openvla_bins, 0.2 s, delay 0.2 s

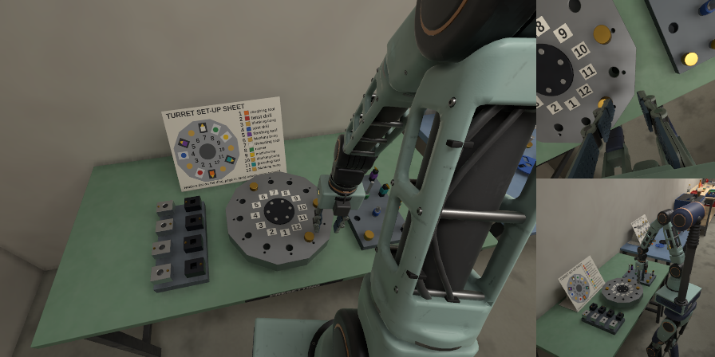R 166 132 693, 0 65 76, 100 3 -2, 43. Base. Camera 724, 0 -65 -76

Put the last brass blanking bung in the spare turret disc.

167 131 142 128 128 128 80 128 128 128
